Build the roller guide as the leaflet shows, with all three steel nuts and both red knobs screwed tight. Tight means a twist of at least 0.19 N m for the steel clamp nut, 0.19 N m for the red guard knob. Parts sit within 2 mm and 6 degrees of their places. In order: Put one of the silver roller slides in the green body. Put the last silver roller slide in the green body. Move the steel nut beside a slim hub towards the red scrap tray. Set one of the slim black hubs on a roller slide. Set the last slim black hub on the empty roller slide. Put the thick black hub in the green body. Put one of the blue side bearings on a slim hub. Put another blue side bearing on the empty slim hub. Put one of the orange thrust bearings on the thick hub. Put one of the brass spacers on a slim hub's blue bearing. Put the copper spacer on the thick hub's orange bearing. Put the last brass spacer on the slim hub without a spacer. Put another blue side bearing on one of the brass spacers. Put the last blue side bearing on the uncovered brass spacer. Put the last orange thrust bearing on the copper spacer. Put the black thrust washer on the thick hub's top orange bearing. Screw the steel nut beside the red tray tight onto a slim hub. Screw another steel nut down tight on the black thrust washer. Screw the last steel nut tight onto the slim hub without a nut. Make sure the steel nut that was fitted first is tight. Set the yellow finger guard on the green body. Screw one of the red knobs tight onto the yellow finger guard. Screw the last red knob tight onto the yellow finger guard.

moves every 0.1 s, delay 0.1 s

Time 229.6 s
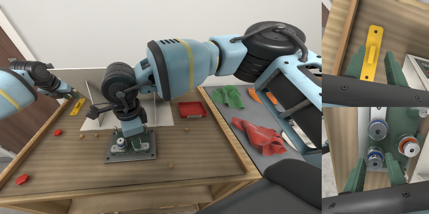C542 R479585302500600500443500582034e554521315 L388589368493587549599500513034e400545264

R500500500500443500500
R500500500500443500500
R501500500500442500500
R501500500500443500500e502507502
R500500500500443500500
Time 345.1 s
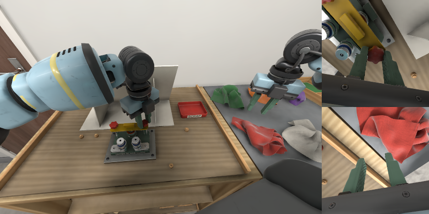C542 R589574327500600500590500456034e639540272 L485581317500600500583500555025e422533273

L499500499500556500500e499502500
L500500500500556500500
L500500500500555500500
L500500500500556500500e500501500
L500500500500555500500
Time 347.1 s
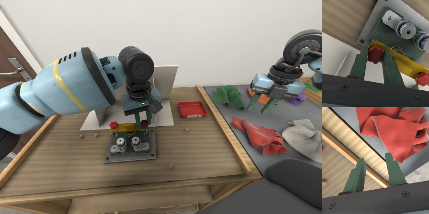C542 R589574327500600500590500456034e639540272 L485581317500600500407500463026e422538274

hold
hold
L500500500500496500500
L500500500500477500500e499496499
L500500500500456500500
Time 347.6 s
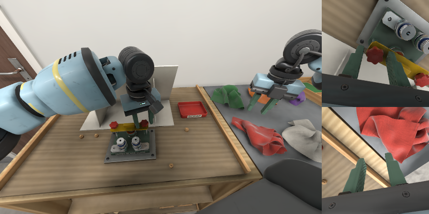C542 R589574327500600500590500456034e639540272 L485581317500600500414500450039e422537274

L500500500500447500500
L500500500500446500500e500498500
L500499500500445500500
L500500500500446500500
L500500500500446500500e501496500
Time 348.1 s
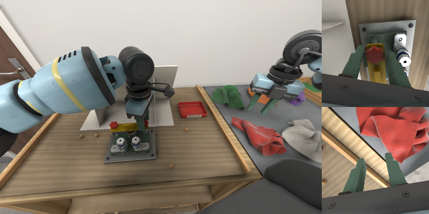C542 R589574327500600500590500456034e639540273 L485581317500600500497500400039e422537273

L500500501500445500500
L501500501500445500500
L501501500499449500500e501498500
L500499499500468500500
hold
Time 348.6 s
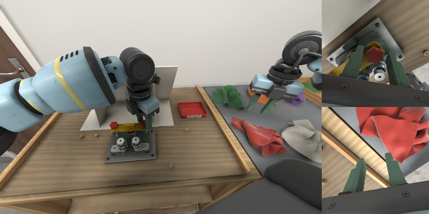C542 R589574327500600500590500456034e639540272 L485581317500600500576500435039e422535273

hold
hold
L500501500500500500460
hold
hold
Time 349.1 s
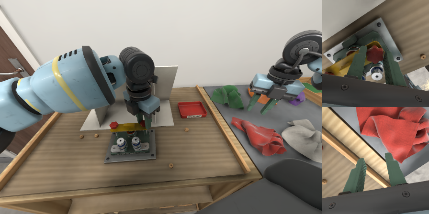C542 R589574327500600500590500456034e639540272 L485581317500600500577500436026e422535273

hold
L500500500499504500500
L500500500499523500500
L500500500500544499500
L500500500500553499500e499502500
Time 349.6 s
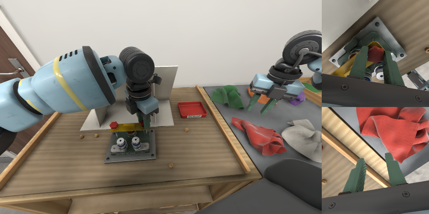C542 R589574327500600500590500456034e639540273 L485581317500600500551500414026e422536273

L500500500500554500500
L500500500500555500500
L500500499500555500500e501501501
L501500499500554500500
L501500499500555500500
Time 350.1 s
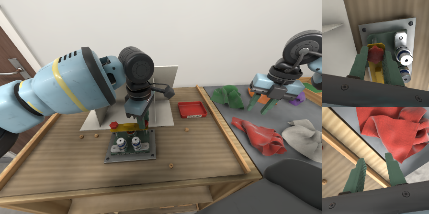C542 R589574327500600500590500456034e639540272 L485581317500600500453500412026e422537273

L501501499500554500500e500501500
L501501499500551500500
L501501499500532500500
hold
hold
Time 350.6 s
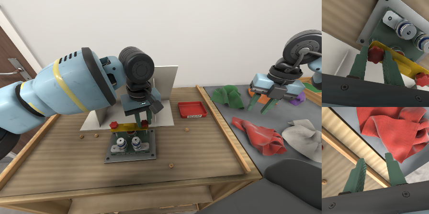C542 R589574327500600500590500456034e639540272 L485581317500600500407500462026e423538274

hold
L501501499499500500514
hold
hold
L499500500
L499500500500487500500
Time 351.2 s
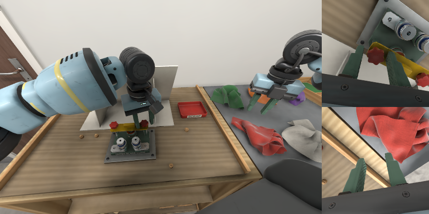C542 R589574327500600500590500456034e639540273 L485581317500600499407500462040e423538274

L500500500501465500500
L500500500501450500500e498497499
L500500500500445500500
L500499500499445500500
L500500500500445500500e500498500
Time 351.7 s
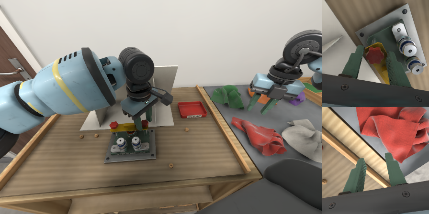C542 R589574327500600500590500456034e639540273 L485581317500600500459500409040e423537274

L500500500500445500500
L500500500500445500500e499496499
L500500500500445500500
L500500500500444500500
L500500500500445500500e500498500
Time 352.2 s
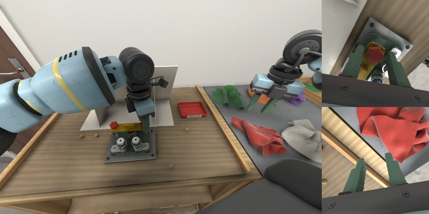C542 R589574327500600500590500456034e639540273 L485582317500600500558500418040e422536274

L500499500500444500500
L500500500500445500500e499496499
L500500500500445500500
L500500500500444500500
L500500500500444500500e499497499
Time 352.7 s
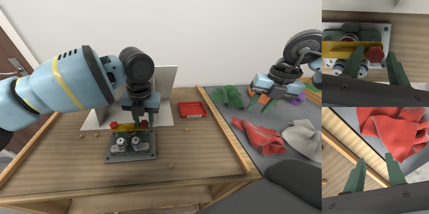C542 R589574327500600500590500456034e639540273 L485581317500600500600500509040e422535273

L500500500500458500500
L500500500500479500500
hold
hold
L500500500500501500460
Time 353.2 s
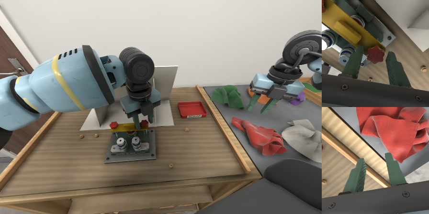C542 R589574327500600500590500456034e639540272 L485581317500600500583500556040e422534273

hold
hold
hold
L500500499500504500500
L500500499500524500500e500499500
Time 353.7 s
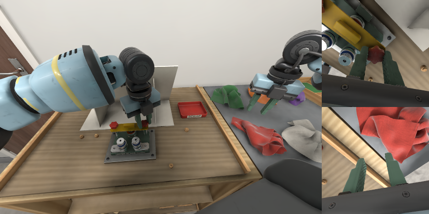C542 R589574327500600500590500456034e639540272 L485581317500600500585500553026e422534273

L500500499500546500500
L500500500500555500500
L500500500499557500500e502502501
L500500500499558500500
L500500500500558500500
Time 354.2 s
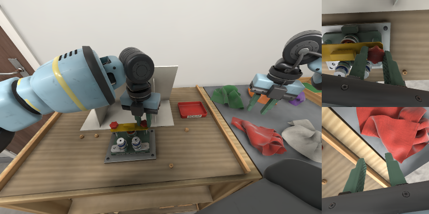C542 R589574327500600500590500456034e639540273 L485582317500600499592500460027e422535273

L500500500500559499500e499502500
L500500500500559499500
L500500500500559500500
L500500500500558500500e500501500
L501500500500559499500
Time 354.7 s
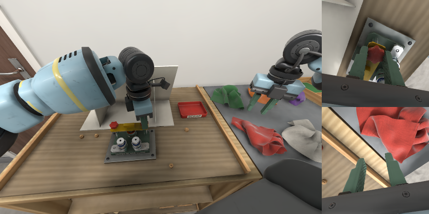C542 R589574327500600500590500456034e639540272 L485581317500600500507500400026e422536273

L500500499500559500500
L500500499500559500500e500501500
L500500499500555500500
L500500499500535500500
L500500499500513500500
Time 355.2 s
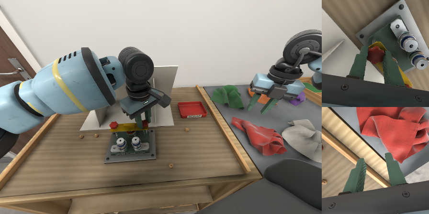C542 R589574327500600500590500456034e639540272 L485581317500600500424500435026e422537273

hold
hold
L499500500500501500514
hold
hold
hold
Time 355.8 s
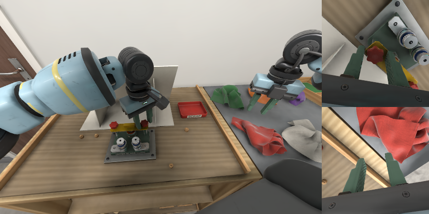C542 R589574327500600500590500456034e639540273 L485581317500600500422500437039e422537274

L501494500
L501483500
L500475494
L499474482
L498479469e484479493
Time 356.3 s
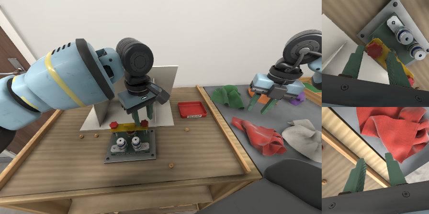C542 R589574327500600500590500456034e639540272 L485574315500600500422500437039e421533273

L498486457e478477488
L498492451e479485489
L499495453e482493491
L499496459
L499497468
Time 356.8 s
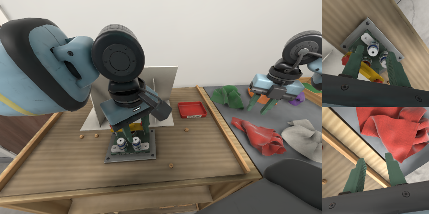C542 R589574327500600500590500456034e639540273 L484568292500600501422501437039e411526268

L500498480
L500499492
hold
L500500500
hold
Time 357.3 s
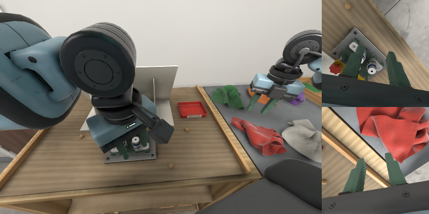C542 R589574327500600500590500456034e639540272 L484567285500600500422500437039e410525267

hold
hold
hold
hold
hold
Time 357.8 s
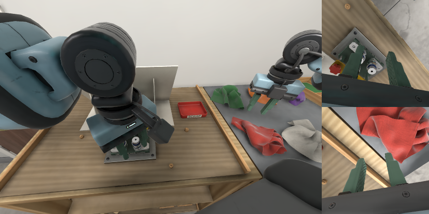C542 R589574327500600500590500456034e639540272 L484567285500600500422500437039e410525267

hold
hold
hold
hold
hold
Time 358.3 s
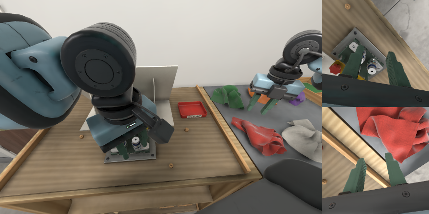C542 R589574327500600500590500456034e639540273 L484567285500600500422500437039e410525267

done
